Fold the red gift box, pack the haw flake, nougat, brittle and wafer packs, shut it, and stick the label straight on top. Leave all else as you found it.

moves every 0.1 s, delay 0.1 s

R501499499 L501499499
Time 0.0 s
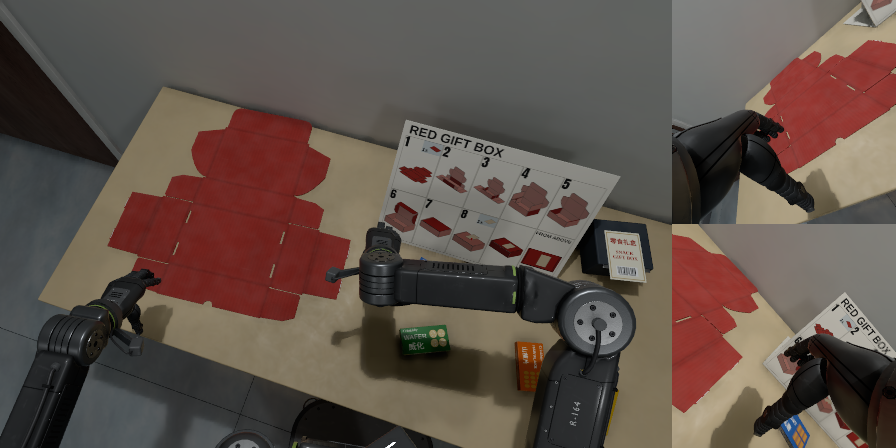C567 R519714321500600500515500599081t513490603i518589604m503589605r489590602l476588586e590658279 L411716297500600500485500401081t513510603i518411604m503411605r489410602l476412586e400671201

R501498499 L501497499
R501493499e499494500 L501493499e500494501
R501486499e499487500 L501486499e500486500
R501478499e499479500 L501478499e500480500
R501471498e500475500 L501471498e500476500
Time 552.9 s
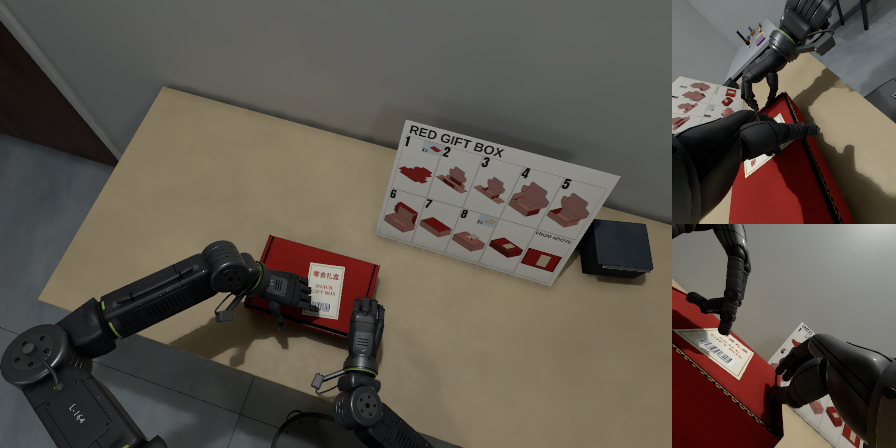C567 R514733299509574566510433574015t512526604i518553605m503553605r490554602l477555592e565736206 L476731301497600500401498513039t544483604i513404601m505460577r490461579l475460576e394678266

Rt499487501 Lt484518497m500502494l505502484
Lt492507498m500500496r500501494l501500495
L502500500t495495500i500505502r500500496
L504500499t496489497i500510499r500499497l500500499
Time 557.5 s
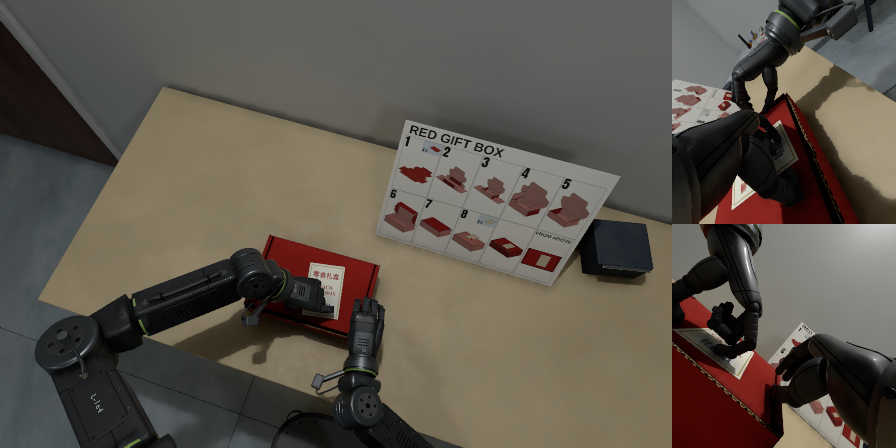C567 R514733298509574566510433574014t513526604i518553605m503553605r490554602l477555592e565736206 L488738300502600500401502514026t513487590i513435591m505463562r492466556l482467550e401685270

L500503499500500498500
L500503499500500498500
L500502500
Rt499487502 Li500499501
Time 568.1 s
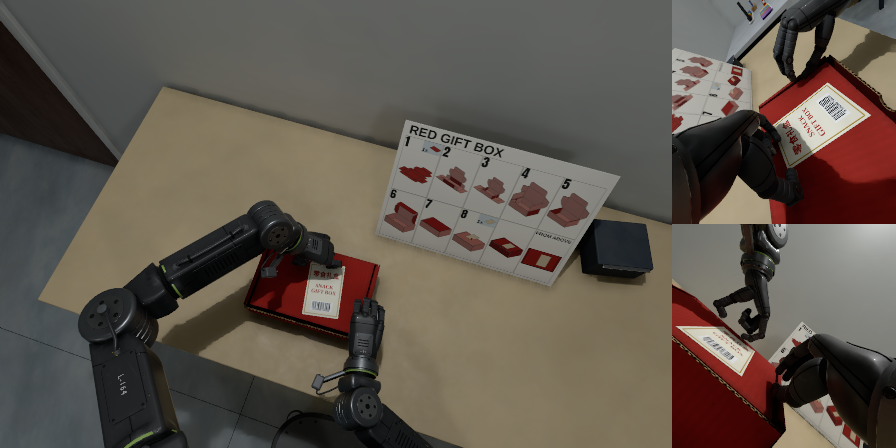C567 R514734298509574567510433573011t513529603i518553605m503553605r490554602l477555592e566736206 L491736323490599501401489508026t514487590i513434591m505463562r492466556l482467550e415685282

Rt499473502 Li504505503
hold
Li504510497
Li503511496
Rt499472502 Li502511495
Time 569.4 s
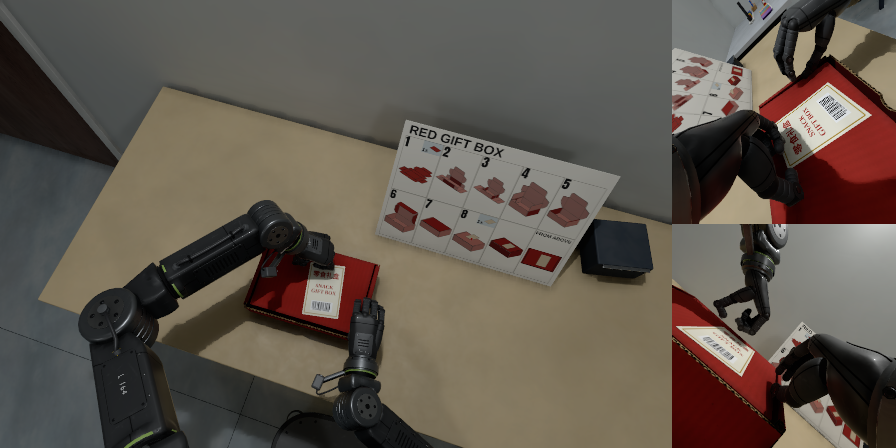C567 R514734298509574567510433573012t513529603i518553605m503553605r490554602l477555592e566736206 L491735323490599501401490508011t514487590i518463575m505463562r492466556l482467550e415685282

R501507501 Li500505496
Rt498471501 L500501499500500499500i500505495
R501506501 L501504499500500498500i500505495
Rt498470501 L501506500500500497500
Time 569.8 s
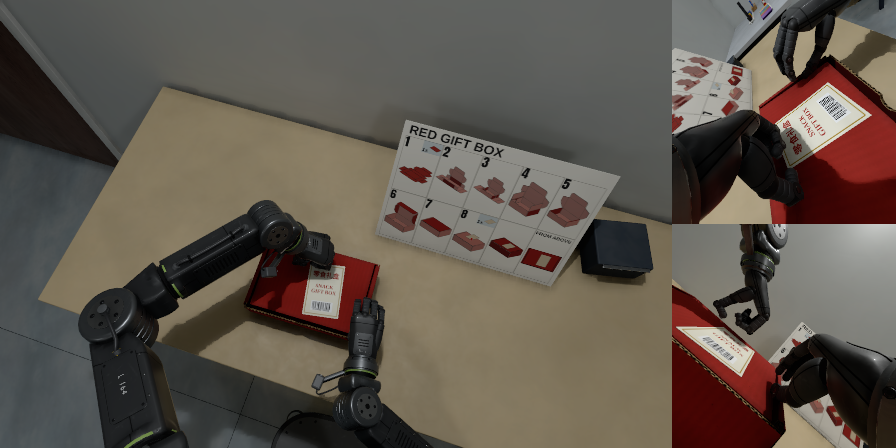C567 R514734298508574567510433573012t513528603i518553605m503553605r490554602l477555592e566736206 L491736323490600501401490508008t514487590i517469569m505463562r492466556l482467550e415685281

L501507500500500497500i499503497
Rt498471502 L501508500500500496500
Rt498472502 L501508499500500496500
L501507500
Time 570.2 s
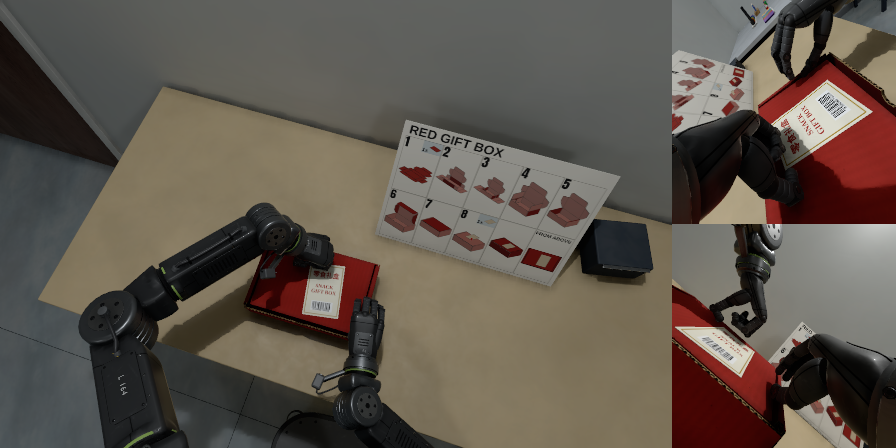C567 R514734299509574567510433573013t513527603i518553605m503553605r490554602l477555592e566736206 L491738323494600501400494508006t514487590i516473566m505463562r492466556l482467550e414687280

Rt498473502 L501506500500500498500
L501505500
L501504499
Rt498474502 L501503499
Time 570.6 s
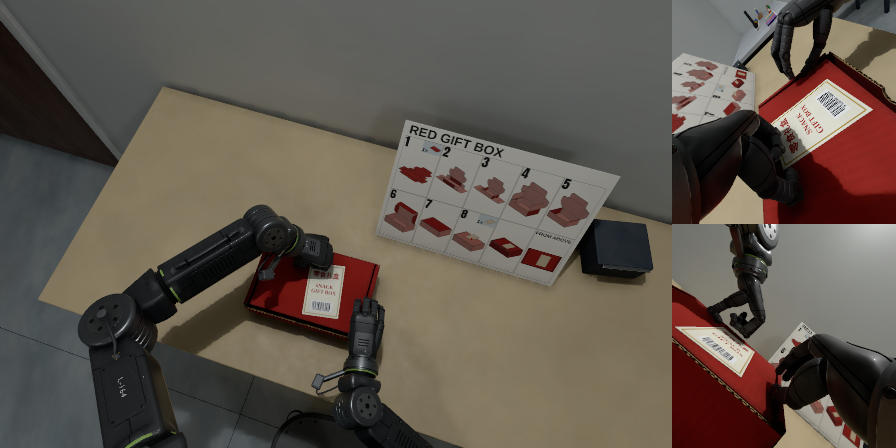C567 R514734299509574567510433573013t513528603i518553605m503553605r490554602l477555592e566736206 L491738323496600501400496508006t514487590i516473565m505463562r492466556l482467550e414687280

R501507500
hold
Rt499475503
hold
L501502500
hold
L501503500
hold
Rt498473502
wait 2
Rt498472502 L502503500
L503504500
L504504500
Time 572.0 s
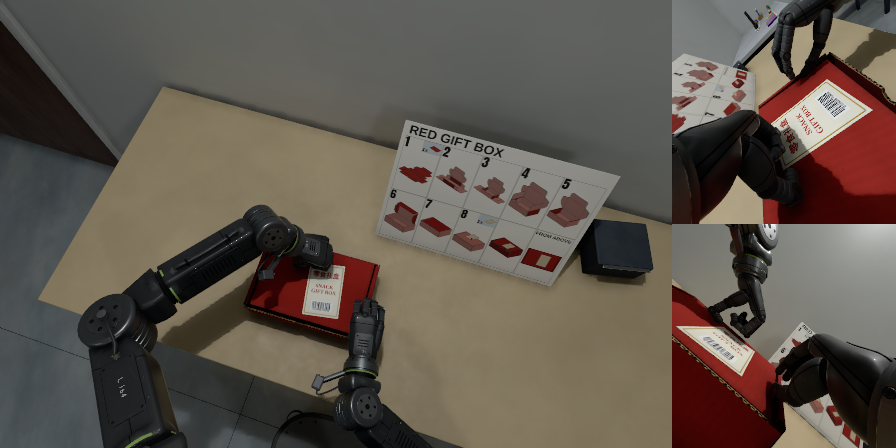C567 R514734298509574567510433573011t513529603i518553605m503553605r490554602l477555592e566736206 L491738323496600501400496508007t514487590i516473565m505463562r492466556l482467550e414687280

Rt498471501 L505504499
L505503499
Rt498470501 L505503499
L504503500
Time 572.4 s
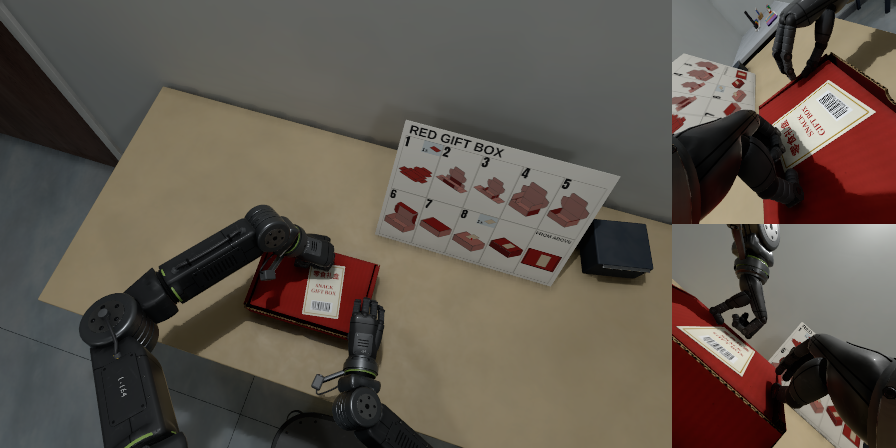C567 R514734298509574567510433573012t513528603i518553605m503553605r490554602l477555592e566736206 L492738323496600501400496507007t514487590i516473565m505463562r492466556l482467550e415687280

L504503500
L504503500
Rt498471502 L504502499
L504502499
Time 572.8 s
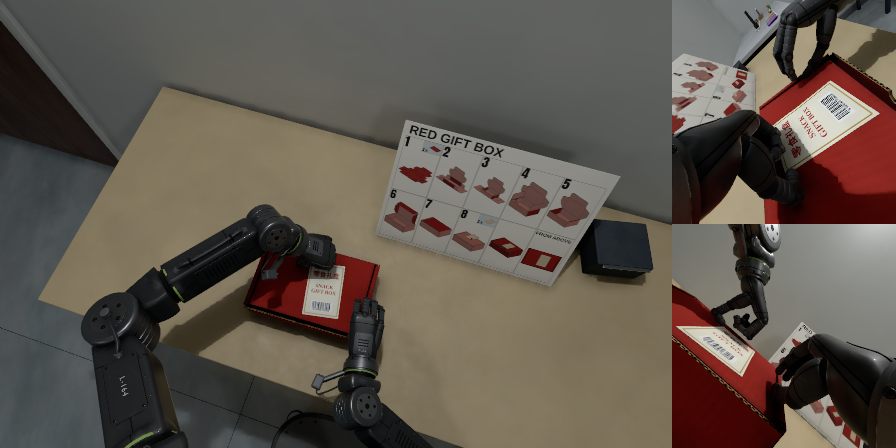C567 R514734298509574567510433573012t513528603i518553605m503553605r490554602l477555592e566736206 L493738323496600501400496507007t514487590i516473565m505463562r492466556l482467550e415687281

Rt498472502 L504503499
hold
L503503500
L504503500
Rt498473503 L504502500
L505502499
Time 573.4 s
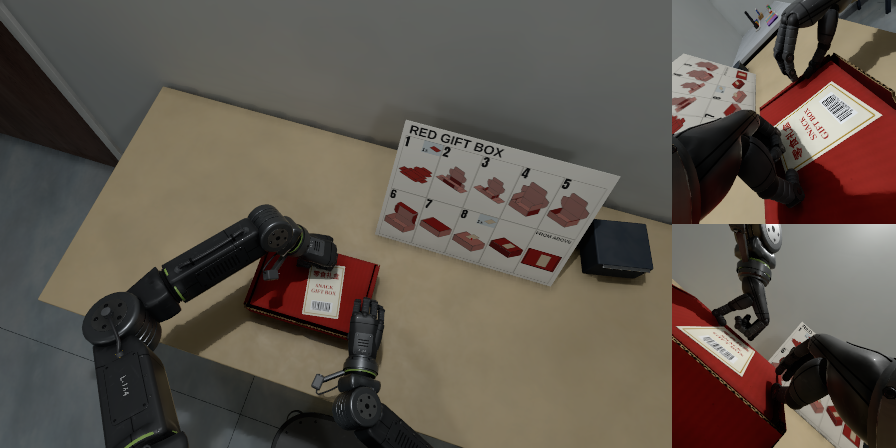C567 R514734298509574567510433573012t513528603i518553605m503553605r490554602l477555592e566736206 L494738323496600501400496507008t514488590i516473565m505463562r492466556l482467550e416687281

L505503499
Rt499473502
L505503500
Rt499472501 L505503500
L506502500
